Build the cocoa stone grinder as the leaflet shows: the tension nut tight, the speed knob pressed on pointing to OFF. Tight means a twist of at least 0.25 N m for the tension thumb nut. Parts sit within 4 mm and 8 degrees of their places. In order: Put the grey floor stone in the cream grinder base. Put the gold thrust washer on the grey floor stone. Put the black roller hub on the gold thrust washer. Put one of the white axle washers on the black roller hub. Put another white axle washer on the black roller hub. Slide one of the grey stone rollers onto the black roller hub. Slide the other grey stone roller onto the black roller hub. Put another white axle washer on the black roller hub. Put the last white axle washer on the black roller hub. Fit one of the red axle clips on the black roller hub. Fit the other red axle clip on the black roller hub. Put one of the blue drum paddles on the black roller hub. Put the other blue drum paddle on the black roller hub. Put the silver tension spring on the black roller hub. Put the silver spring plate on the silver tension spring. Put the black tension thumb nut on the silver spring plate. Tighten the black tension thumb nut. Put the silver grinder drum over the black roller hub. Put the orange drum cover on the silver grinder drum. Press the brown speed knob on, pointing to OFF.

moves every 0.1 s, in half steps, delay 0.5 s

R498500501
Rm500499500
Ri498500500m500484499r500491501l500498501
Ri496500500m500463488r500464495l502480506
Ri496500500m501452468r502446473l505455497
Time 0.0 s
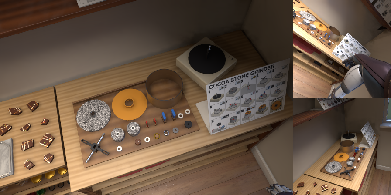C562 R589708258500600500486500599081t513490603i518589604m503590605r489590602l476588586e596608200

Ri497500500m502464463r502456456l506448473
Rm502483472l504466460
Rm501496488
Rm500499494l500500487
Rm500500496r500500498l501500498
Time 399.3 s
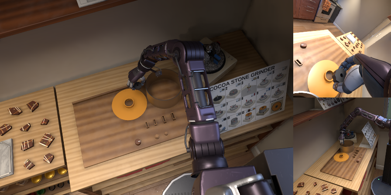C562 R471738394500600499408500460033t512515604i520560605m505561605r491535547l482535542e523651368

hold
hold
hold
hold
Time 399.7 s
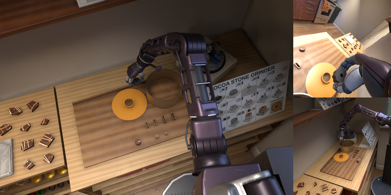C562 R471729394500600499408500460033t512515604i520560605m505561605r491535547l482535542e523642368

hold
B497499498
B489496493
B476492486
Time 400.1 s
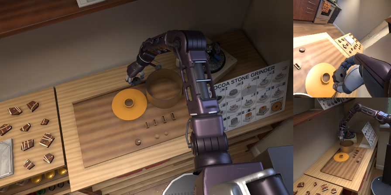C562 R471729394500600499408500460033t512515604i520560605m505561605r491535547l482535542e523640368

B464488478
B455484472
B448482468
Rt503516497r500501500 B443481465
B441480463
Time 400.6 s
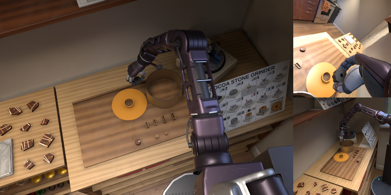C562 R472729394500600499408500460033t512515604i520560605m505561605r491535547l482535542e526640370

B442481464
B447482467
B452484471
Rt500516497 B462487477
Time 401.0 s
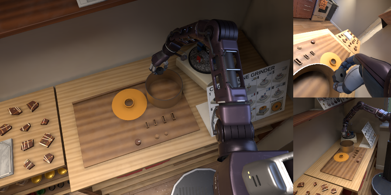C562 R504729409500600499405499468033t512515604i520560605m505561605r491535547l482535542e553640379

B473491483
B485495490
hold
hold
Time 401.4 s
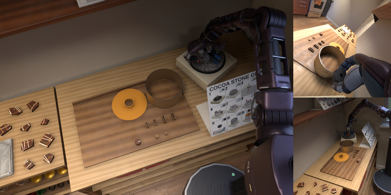C562 R541729423500600499403499477033t514514605i520560605m505560605r492536547l482535542e591640389

hold
hold
hold
hold
